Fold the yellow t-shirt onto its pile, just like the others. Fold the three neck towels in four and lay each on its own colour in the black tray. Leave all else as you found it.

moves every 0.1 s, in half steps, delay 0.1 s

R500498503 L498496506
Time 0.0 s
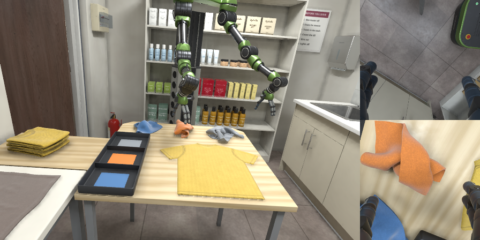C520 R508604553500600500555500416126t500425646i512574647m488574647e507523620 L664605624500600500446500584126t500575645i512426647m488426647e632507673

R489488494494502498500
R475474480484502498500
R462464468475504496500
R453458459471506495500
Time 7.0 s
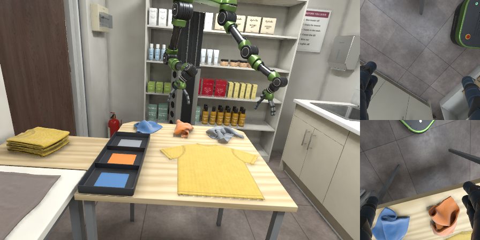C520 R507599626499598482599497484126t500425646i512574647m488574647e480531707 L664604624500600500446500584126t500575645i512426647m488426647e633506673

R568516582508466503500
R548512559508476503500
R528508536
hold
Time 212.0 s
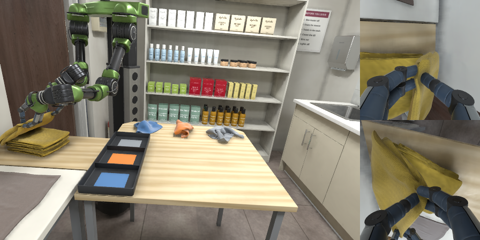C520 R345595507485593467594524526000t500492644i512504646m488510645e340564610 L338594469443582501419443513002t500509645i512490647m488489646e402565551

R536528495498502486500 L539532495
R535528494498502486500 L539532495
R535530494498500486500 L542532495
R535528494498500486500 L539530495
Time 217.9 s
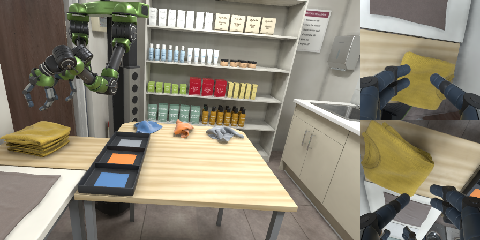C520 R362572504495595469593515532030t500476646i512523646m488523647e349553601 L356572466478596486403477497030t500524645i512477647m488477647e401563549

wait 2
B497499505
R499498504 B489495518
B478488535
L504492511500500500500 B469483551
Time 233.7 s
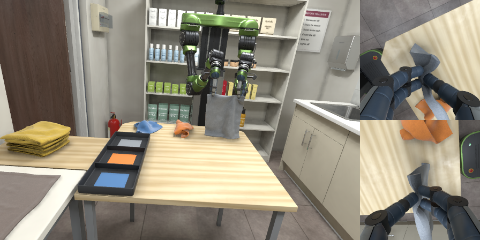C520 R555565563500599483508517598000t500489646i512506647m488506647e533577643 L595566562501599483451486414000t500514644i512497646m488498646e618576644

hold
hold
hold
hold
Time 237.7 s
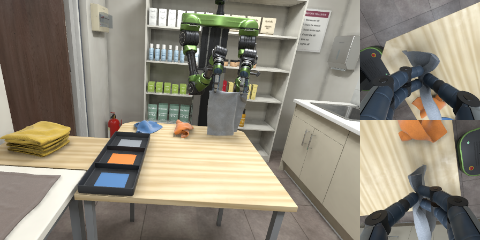C520 R559560566497598483517518597000t500489646i512506647m488506647e537575641 L598561560498599483454484412000t500514644i512497646m488498646e619575640

R533478523502520501500 L520480487501496506500
R516494499502514501500 L507494475
R498512470 L491510460
R481528450 L482524445
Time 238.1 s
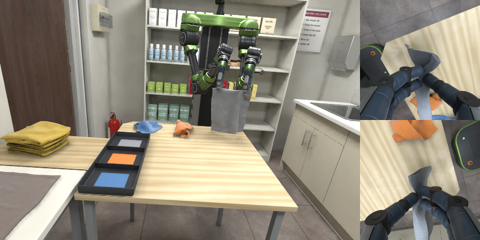C520 R564557570494598484527517595000t500489646i512506647m488506647e542573640 L601558558495599484457483411000t500514644i512497646m488498646e620573636

R474534439 L476530439
R474538439 L475532438
R477538442 L477532442
R479538446 L480534444
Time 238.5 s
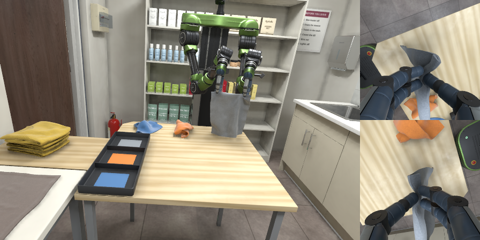C520 R561562561494599485528517595000t500489646i512506647m488506647e540573638 L598562549495599484457484411000t500514644i512497646m488498646e619571633

R479538449 L482536445
R479538449 L482538445499500502500
R479536451 L480538447
R485526463 L485528463
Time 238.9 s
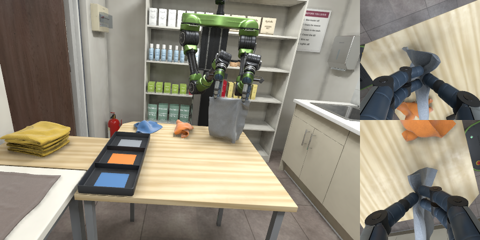C520 R557568552494599485528517595000t500489646i512506647m488506647e537573636 L595568540495599484457484411000t500514644i512497646m488498646e618569631

L490516480
hold
R499500502
hold
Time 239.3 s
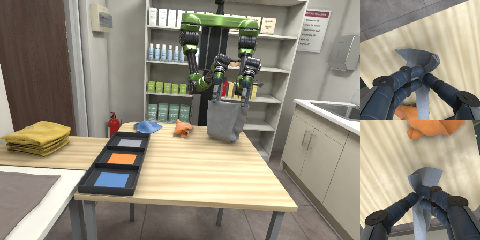C520 R556572547494599484528517595000t500489646i512506647m488506647e536573635 L593572534495599484457484411000t500514644i512497646m488498646e617568629

hold
hold
hold
hold
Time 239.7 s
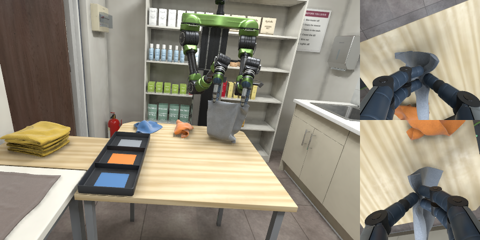C520 R556572547494599484528517594000t500489646i512506647m488506647e536573635 L593572535495599484457483411000t500514644i512497646m488498646e617568629

hold
hold
hold
hold
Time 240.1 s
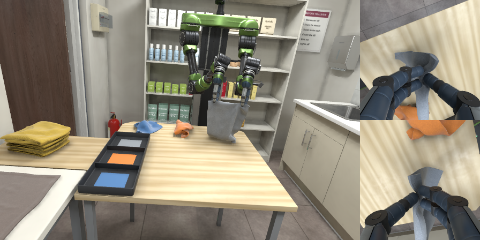C520 R556572547494599484528517594000t500489646i512506647m488506647e536573635 L593572535495599484457483411000t500514644i512497646m488498646e617568629

hold
hold
hold
hold
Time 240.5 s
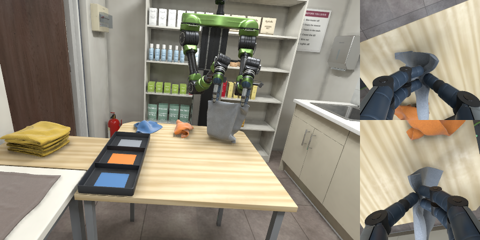C520 R556572547494599484528517594000t500489646i512506647m488506647e536573635 L593572534495599484457483411000t500514644i512497646m488498646e617568629

hold
hold
hold
hold
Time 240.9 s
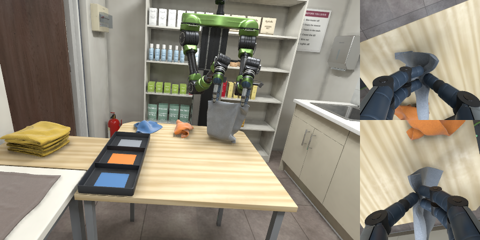C520 R556572547494599484528517594000t500489646i512506647m488506647e536573635 L593572535495599484457483411000t500514644i512497646m488498646e617568629

hold
hold
R498496499 L498494499
R492478481 L493476480498506499500
R485456461 L486454459498512499500
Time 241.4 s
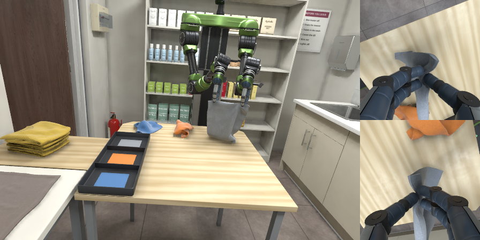C520 R556572547494599484528517594000t500489646i512506647m488506647e536573635 L593572534495599484457483411000t500514644i512497646m488498646e617568629

R478440440 L481438440500516497500
R475434430 L480434431500518497500
R472444431 L478444433500516497500
R475456438 L478458437498516499500
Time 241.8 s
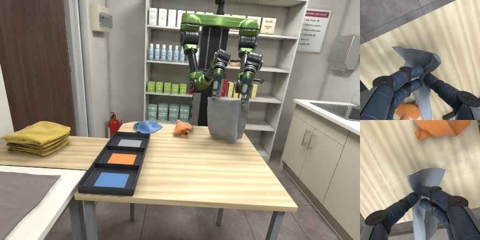C520 R553564540494599484528517594000t500489646i512506647m488506647e537568627 L591564527495599484450484415000t500514644i512497646m488498646e616561620

R477466444 L479468446497514498500
R479470449 L479472449497514498500
R481472450 L481474450497512498500
R479474451 L481478450498512499500
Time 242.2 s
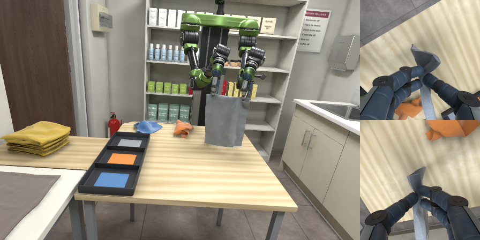C520 R549558530494599485528517595000t500489646i512506647m488506647e537561619 L588559517495599484443484419000t500514644i512497646m488498646e614553612

R484482465 L485484463
hold
R496494495
R500496503497500500500
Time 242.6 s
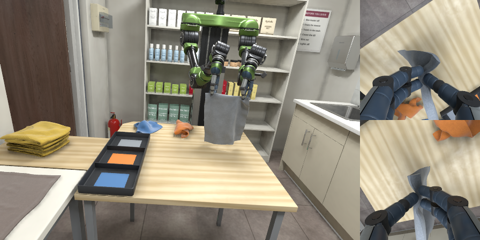C520 R547556523494599484528517595000t500489646i512506647m488506647e536557614 L585556510495599484439485422000t500514644i512497646m488498646e613546607

hold
hold
hold
hold
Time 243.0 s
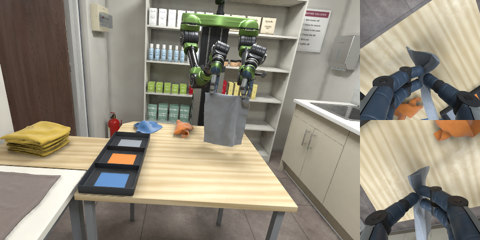C520 R547555523494598483528518594000t500489646i512506647m488506647e536558614 L585556510495599484439484422000t500514644i512497646m488498646e613546607

hold
hold
L500498503
hold
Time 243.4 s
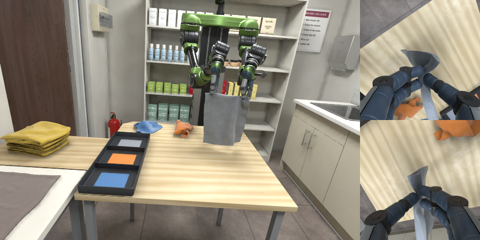C520 R547555523494598483528518594000t500489646i512506647m488506647e536558614 L585556510495599484439484422000t500514644i512497646m488498646e613546607

hold
hold
hold
hold
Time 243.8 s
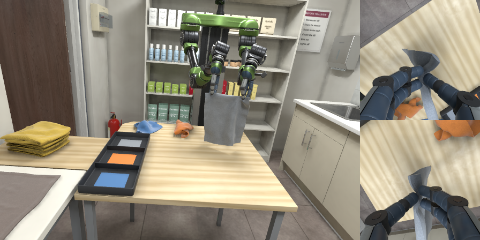C520 R547555523494598483528518594000t500489646i512506647m488506647e536558614 L585556510495599484439484422000t500514644i512497646m488498646e613546607

hold
hold
hold
hold
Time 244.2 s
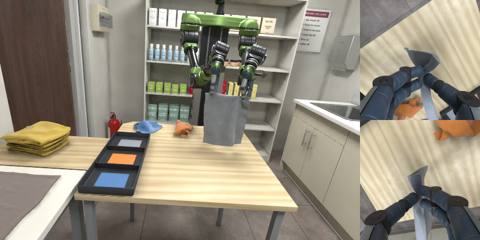C520 R547555523494598483528518594000t500489646i512506647m488506647e536558614 L585556510495599484439484422000t500514644i512497646m488498646e613546607

hold
hold
hold
hold
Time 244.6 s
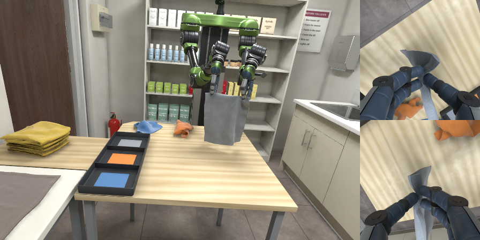C520 R547555523494598483528518594000t500489646i512506647m488506647e536558614 L585556510495599484439484422000t500514644i512497646m488498646e613546607

hold
hold
hold
hold
